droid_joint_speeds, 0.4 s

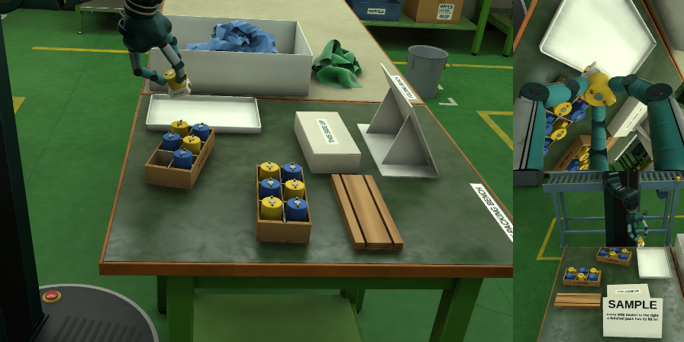R joints -35 -18 120 15 -112 15, 258 172 130, 35 35 -87, 85 27 45, 28, tips 0 -22 151, 19 11 151, -20 11 151. Torso joints 842. Base. Camera 570 -986 586, -9 87 -49, 99 14 7

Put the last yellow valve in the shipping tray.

[-0.11, -0.06, 0.06, -0.55, -0.04, -0.60, 0.91, 0.000, 0.000, 0.000, 0.000, 0.000, 0.000, 0.000, 0.000, 0.000, 0.000, 0.000, 0.000, 0.000]
